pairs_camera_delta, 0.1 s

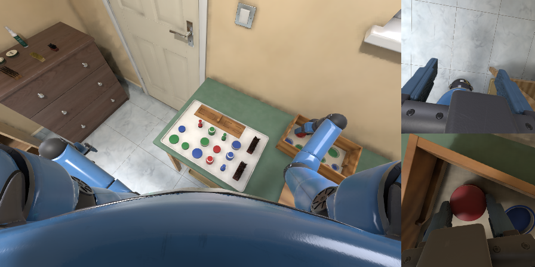R 578 -9 874, 3 18 98, 100 9 -5, 56. L -545 116 726, -24 29 93, 57 -73 38, 94. Base. Camera 817, 0 -46 -89

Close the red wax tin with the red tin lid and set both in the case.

R: position x=+0 y=+3 z=+3 grip=+14 | L: position x=+0 y=+0 z=+0 | base forward=+0 left=+0 turn_left=+0.0
